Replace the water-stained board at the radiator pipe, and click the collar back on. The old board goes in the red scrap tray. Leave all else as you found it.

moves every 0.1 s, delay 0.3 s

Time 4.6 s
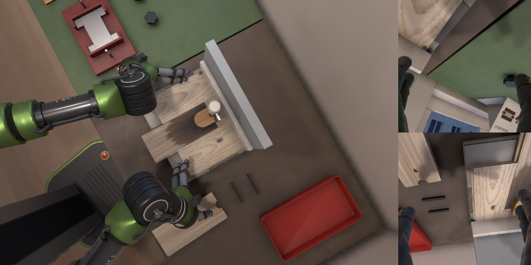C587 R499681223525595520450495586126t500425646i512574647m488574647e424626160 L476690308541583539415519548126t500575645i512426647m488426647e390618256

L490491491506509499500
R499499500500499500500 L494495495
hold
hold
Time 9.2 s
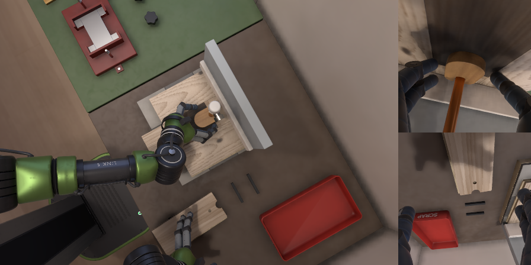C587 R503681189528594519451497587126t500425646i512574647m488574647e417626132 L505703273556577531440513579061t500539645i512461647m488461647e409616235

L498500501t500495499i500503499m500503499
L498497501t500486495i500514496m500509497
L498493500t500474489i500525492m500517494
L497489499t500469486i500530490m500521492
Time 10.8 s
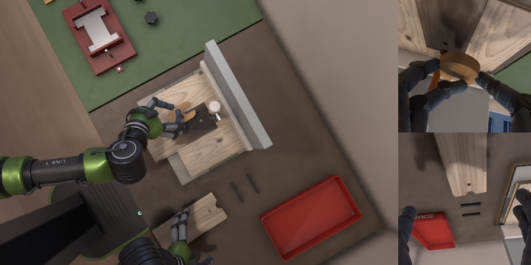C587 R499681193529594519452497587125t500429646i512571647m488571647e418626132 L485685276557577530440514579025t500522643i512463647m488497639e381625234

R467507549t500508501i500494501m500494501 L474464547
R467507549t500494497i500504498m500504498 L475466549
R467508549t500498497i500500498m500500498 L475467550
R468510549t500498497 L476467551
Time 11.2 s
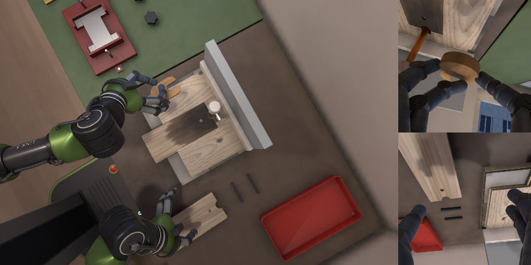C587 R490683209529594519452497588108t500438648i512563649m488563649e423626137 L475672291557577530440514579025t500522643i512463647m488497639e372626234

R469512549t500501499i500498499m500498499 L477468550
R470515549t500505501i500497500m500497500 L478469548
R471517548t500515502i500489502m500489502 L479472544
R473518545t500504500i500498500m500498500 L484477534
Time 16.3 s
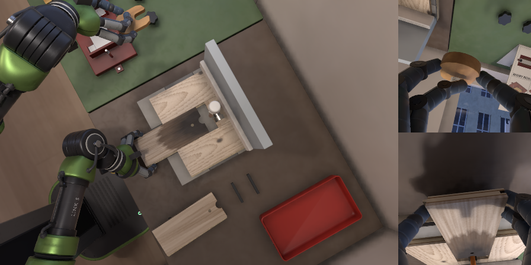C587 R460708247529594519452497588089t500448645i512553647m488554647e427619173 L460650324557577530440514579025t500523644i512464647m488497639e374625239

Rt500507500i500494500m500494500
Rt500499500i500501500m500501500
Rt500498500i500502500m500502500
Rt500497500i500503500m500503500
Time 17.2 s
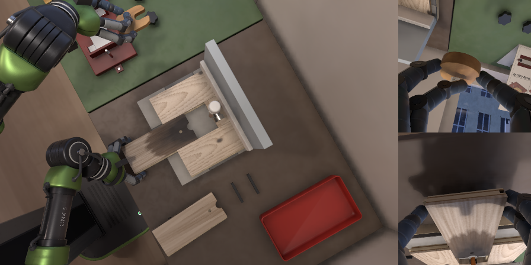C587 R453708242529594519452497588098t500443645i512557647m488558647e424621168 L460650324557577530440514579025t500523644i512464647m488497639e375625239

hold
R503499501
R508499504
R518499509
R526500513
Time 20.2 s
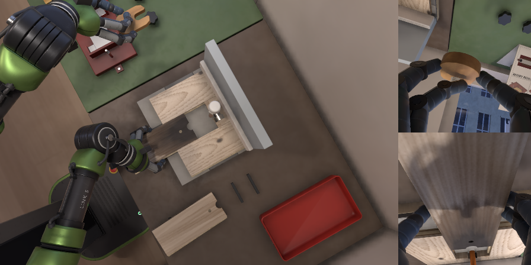C587 R468708251529594519452497588088t500448645i512553647m488554647e430616180 L460650324557577530440514579025t500523644i512464647m488497639e374625239

R464499480t500528498
R465496479i500477499m500477499
R470491479t500527498
R480482479
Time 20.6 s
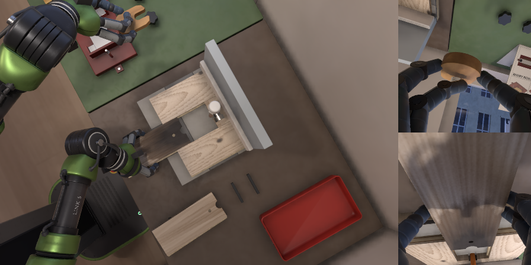C587 R462708247529594519452497588089t500448645i512553647m488554647e427619174 L460650325557577530440514579026t500524645i512465646m488497639e374625239

R493471479
R509465476
R523464472
R534469466
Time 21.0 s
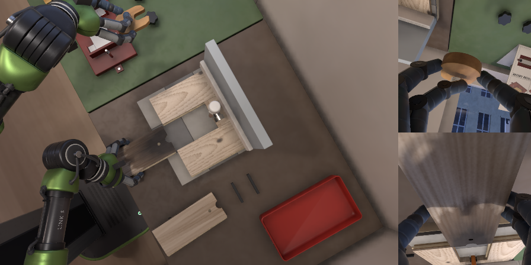C587 R451706240529594519452497588089t500448645i512553647m488554647e424622164 L460650324557577530440514579026t500524645i512465646m488497639e375625239

R542474463
R546479460
R549481460
R549481460
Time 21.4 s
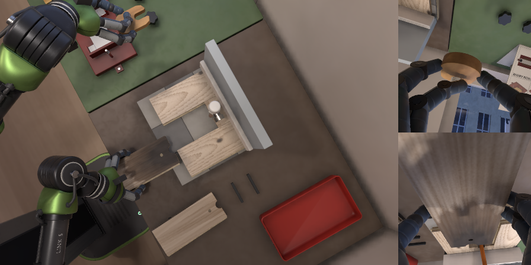C587 R457694232528594519452496588089t500448645i512553647m488554647e424625152 L460650324557576530440514579026t500524645i512465646m488497639e375625239

R549481460
R549481461
R550481461
R552481464
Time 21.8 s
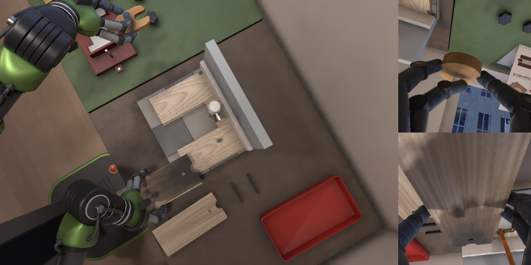C587 R476687217528594519452496588089t500448645i512553647m488554647e424626139 L460650324557576530440514579026t500524645i512465646m488497639e375625239

R554482467
R556482471
R558483474
R560484479
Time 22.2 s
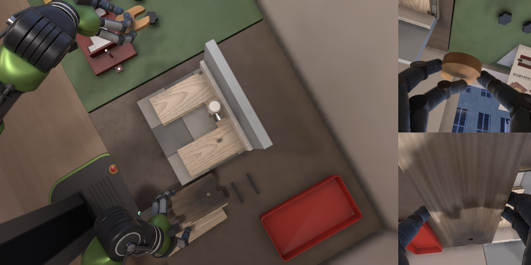C587 R493681204528594520452496588089t500448645i512553647m488554647e422626136 L460650324557576530440514579026t500524645i512465646m488497639e375625239

R562485483
R563486488
R564487492
R565488496
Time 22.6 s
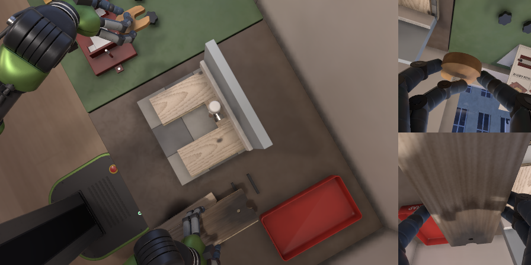C587 R510676196528594519452496588089t500448645i512553647m488554647e425626140 L460650324557577530440514579026t500524645i512465646m488497639e375625239

R565489500
R565489503
R564490506
R564490507
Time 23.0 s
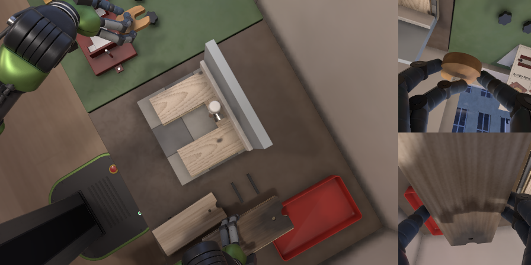C587 R532672193528594519452496588089t500448645i512553647m488554647e438624148 L460650324557577530440514579026t500524645i512465646m488497639e375625239

R563490507
R558491507500501499500
R551491506
R540493505
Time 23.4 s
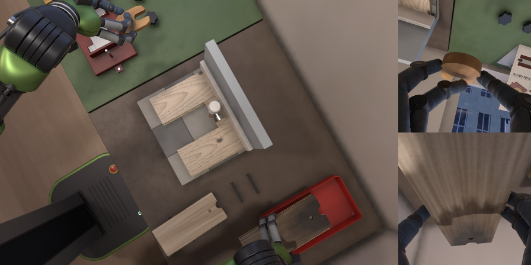C587 R555669195528594519452496588089t500448645i512553647m488554647e456618156 L460650324557577530440514579026t500524645i512465646m488497639e374625239

R528494503
R515495502
R506496500
hold
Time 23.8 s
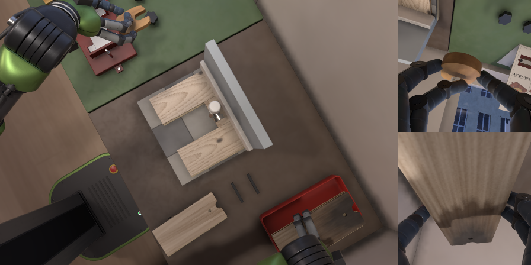C587 R574667197528594519453497588089t500448645i512553647m488554647e472608163 L460650324557577530440514579026t500524645i512465646m488497639e374626239

R500498500
hold
hold
hold
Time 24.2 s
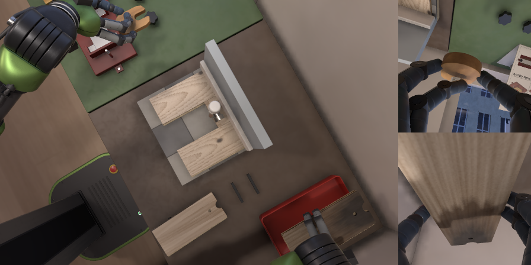C587 R578667198529594519453497588089t500448645i512553647m488554647e476605164 L460650324557577530440514579026t500524645i512465646m488497639e374626239

R498502499e501503500 L499503500e502503502
R498508499e501509500 L499509500e502509502
R498516499e501517500 L499517499e502518502
R499523499e502522501 L499524499e502523501
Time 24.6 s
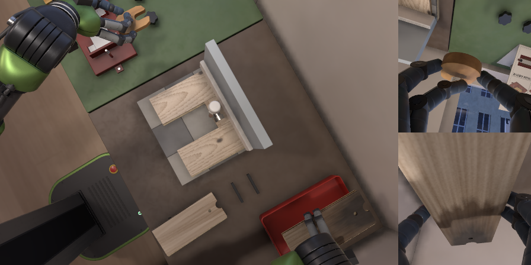C587 R578667198529594519453497588089t500448645i512553647m488554647e476605164 L460650324557577530440514579026t500524645i512465646m488497639e374626239

R499530500e502524501 L499530499e501526501
R499530500e502524501 L499531500e501526501
R499528500e502524501 L498529500e501526501
R499525499e501525501 L498526499e501526501
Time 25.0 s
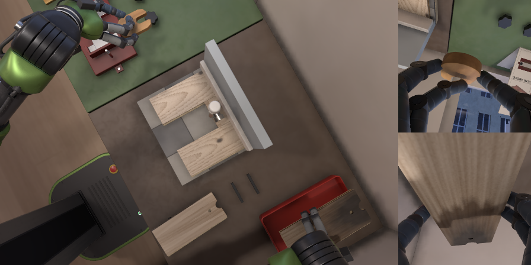C587 R578672198529594519453497588089t500448645i512553647m488554647e476610164 L460656324557577530440514579026t500524645i512465646m488497639e374630239

R499524499e501525500 L498525499e502526501
R498524499e501525500 L499524499e502526502
R499525499e501525501 L499525499e502526502
R499525499e501525501 L499526500e502526502
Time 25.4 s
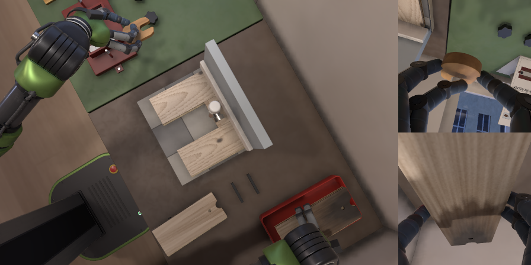C587 R578682198529594519453497588089t500448645i512553647m488554647e477619164 L460666324557577530440514579026t500524645i512465646m488497639e374639239

R499524499e501525501 L499525500e502526502
R499524500e501525501 L499525500e502526502
R498523500e501526501 L499524499e502526502
R499519500e501526500 L499520499e503526502
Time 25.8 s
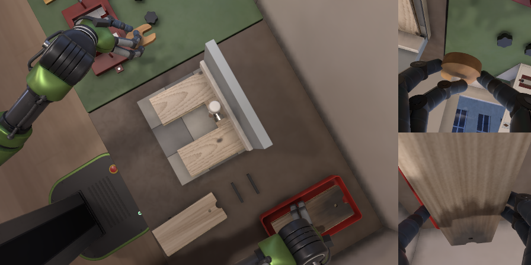C587 R578692198529594519453497588089t500448645i512553647m488554647e477628164 L460675324557577530440514579026t500524645i512465646m488497639e374649239

R499512499e501520500 L499513499e503520502
hold
hold
hold
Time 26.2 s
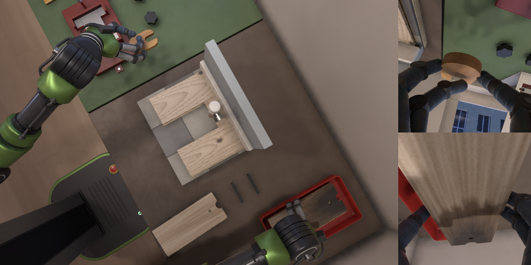C587 R578701198529594519453497588089t500448645i512553647m488554647e476639164 L460684324557577530440514579026t500524645i512465646m488497639e374660239

hold
R504501496
R510503493
R515509490500499500500
R516514489
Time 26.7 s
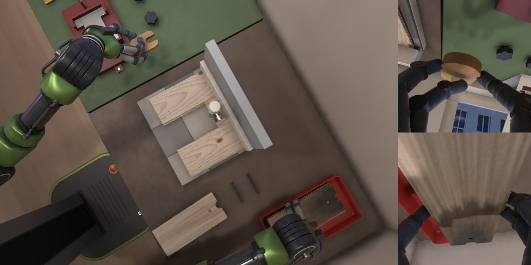C587 R578701198529594519453497588089t500448645i512553647m488554647e476640164 L460685324557577530440514579026t500524645i512465646m488497639e374661239

R512519491
R506521495
R501520498
R499517499t500520499i500483500m500483500
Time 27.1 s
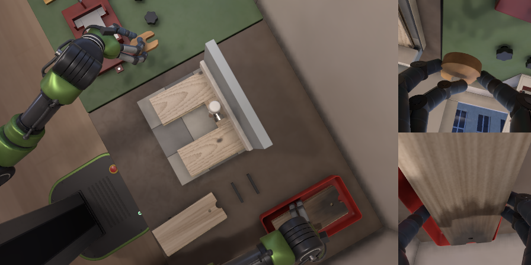C587 R582704195528594519452497588089t500448645i512553647m488554647e481637164 L460685324557577530440514579026t500524645i512465646m488497639e374661239

R498511499t500507500i500494500m500494500
R498505499t500499500i500501500m500501500
Rt500498500i500502500m500502500
Rt500497500i500503500m500503500
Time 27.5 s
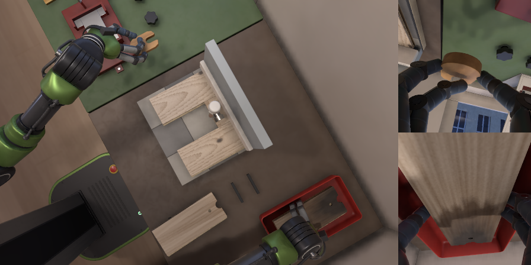C587 R584712194528594519452497588089t500448645i512553647m488554647e484633165 L460685324557577530440514579026t500524645i512465646m488497639e374661239

Rt500497500i500504500m500504500
Rt500497500i500503500m500501500
Rt500496500i500501500
Rt500498500i500499500
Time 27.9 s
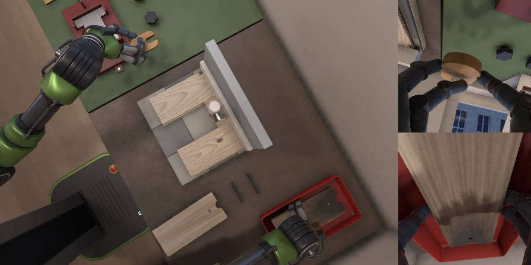C587 R584713194529594519452497588094t500445645i512556647m488556647e485632165 L460685324557577530440514579026t500524645i512465646m488497639e374661239

Ri500499500
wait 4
R498498500
hold
hold
R498499500
hold
hold
R498497499 L499498500
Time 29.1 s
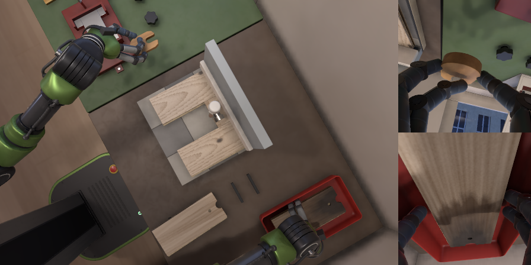C587 R584713194529594519452497588099t500442645i512557647m488557647e485632165 L460685324557577530440514579026t500524645i512465646m488497639e374661239

R498493499e501492501 L499493500e502493502
R499485499i500501500e502484501 L499486500e502486501
R499477500e502476501 L499478499e502479501
R499471499e500475500 L499472499e502475502
R498468499e499475500 L499469499e503474502
R498470499e500474500 L499470500e503474502
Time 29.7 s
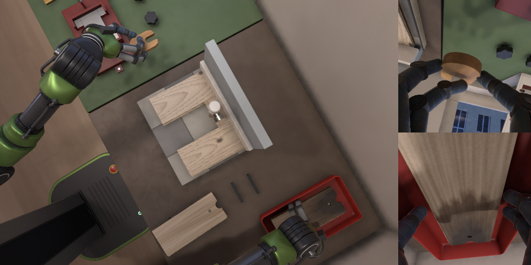C587 R584711194529594519452497588098t500442645i512557647m488557647e484631165 L460683324557577530440514579026t500524645i512465646m488497639e375659239

R498472499e501473501 L499472500e502474502
R499473500e502472501 L499474500e502474501
R499473500e502472501 L499474499e502474501
R499474500e503472501 L499475499e501474501
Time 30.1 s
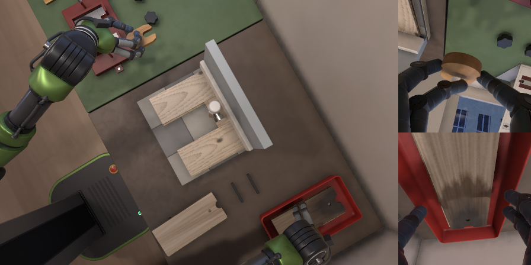C587 R584701194529594519452497588099t500442645i512557647m488557647e484623165 L460673324557576530440514579026t500524645i512465646m488497639e375650239

R498475499e502472501 L499475499e501474501
R498474499e502472501 L499473499e502474501
R498474499e502472501 L499474500e502474501
R499474499e502471501 L499474500e502474501
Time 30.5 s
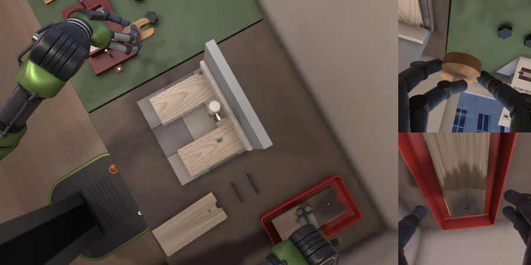C587 R584693194529594519452497588099t500442645i512557647m488557647e484615165 L460665324557577530440514579026t500524645i512465646m488497639e375642239

R499473499e502472501 L499474500e502474501
R499473499e502472501 L499474499e501474501
R499477499e504470502 L499477499e501474501
R498484499e505472503 L498484499e500478500
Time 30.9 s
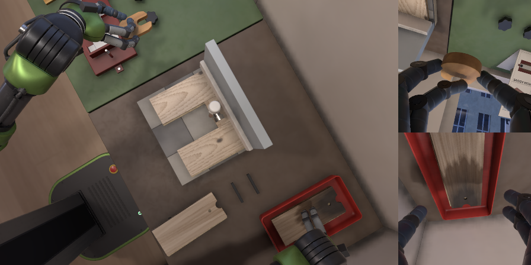C587 R584683194529594519452497588099t500442645i512557647m488557647e484604165 L460655324557577530440514579026t500524645i512465646m488497639e375631239

Re505481503
hold
hold
hold
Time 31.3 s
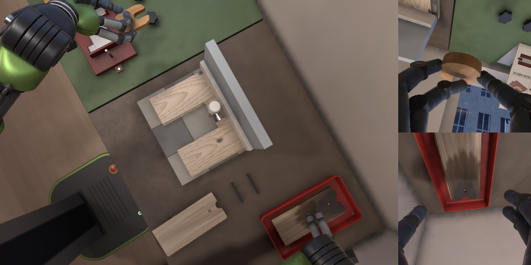C587 R584677194529594519452497588099t500442645i512557647m488557647e484597165 L460648324557577530440514579026t500524645i512465646m488497639e375624239

R493499499
R485501499t500499501m500501500
R471506497500499500500
R459508496i500501500m500502500
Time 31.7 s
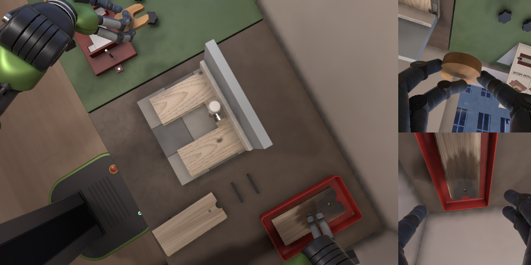C587 R584676194529594519452497588099t500442645i512557647m488557647e484595165 L460648324557577530440514579026t500524645i512465646m488497639e374623239

R448512495t500499500
R442513495500499499500i500502500
R439515495500498500500
R438515494500498500500t500499500m500501500
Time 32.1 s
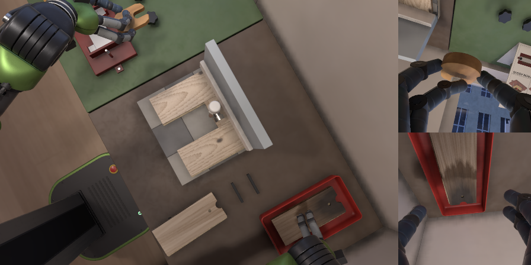C587 R574678193528594519452497587100t500441646i512558647m488558647e471607161 L460648324557577530440514579026t500524645i512465646m488497639e374623239

R438515494t500499500
R438515494500499500500t500498500i500501500m500502500
R439515494t500499500
R439515494500498500500t500499500i500502500
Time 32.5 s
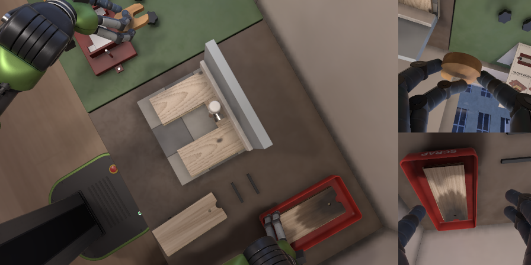C587 R556683192528594520450497587102t500440646i512559647m488559647e456616155 L460648324557577530440514579026t500524645i512465646m488497639e374623239

R439515494
R438515495t500499500m500501500
R438515494500499500500
R439515494
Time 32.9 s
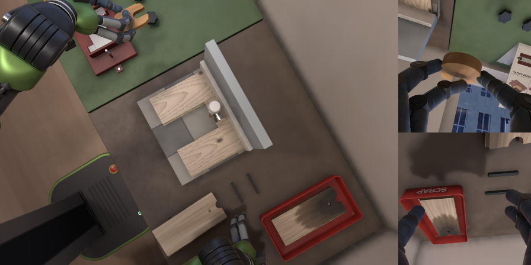C587 R535688190529594520449497586105t500438646i512560647m488560647e439622148 L460648324557577530440514579026t500524645i512465646m488497639e374623239

R439515494501498501500
R440515494501498501500
R442515494
R447514495500499500500
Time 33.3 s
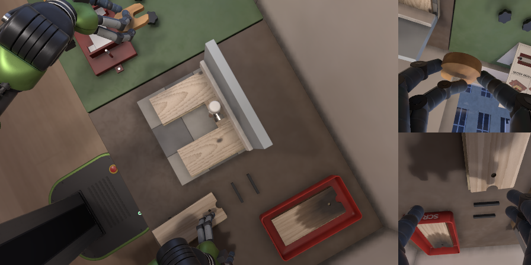C587 R514693188529594520448498585107t500438646i512561647m488561647e424624138 L460648324557577530440514579026t500524645i512465646m488497639e374623239

R459510496
R471507496
R485504498
R493501499
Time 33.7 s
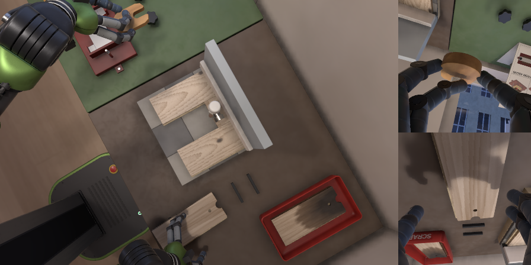C587 R495698186528594521446497584107t500437646i512561647m488561647e414623127 L460648324557576530440514579026t500524645i512465646m488497639e375623239

hold
hold
R499500499500499500500
hold
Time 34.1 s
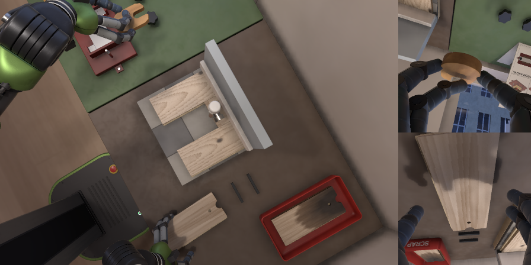C587 R487700186528594521446497584107t500437646i512561647m488561647e412622123 L460648324557577530440514579026t500524645i512465646m488497639e375623239

hold
hold
hold
hold
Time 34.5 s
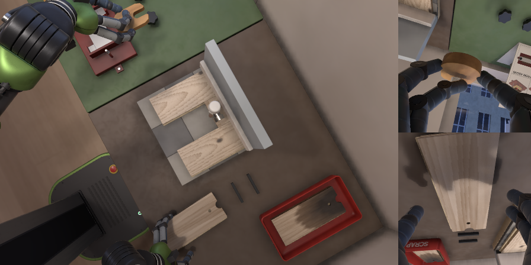C587 R487701186528594521446497584107t500437646i512561647m488561647e412622123 L460648324557577530440514579026t500524645i512465646m488497639e375623239

R500500501
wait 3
R501503500
R503508501
R507516503500500501500
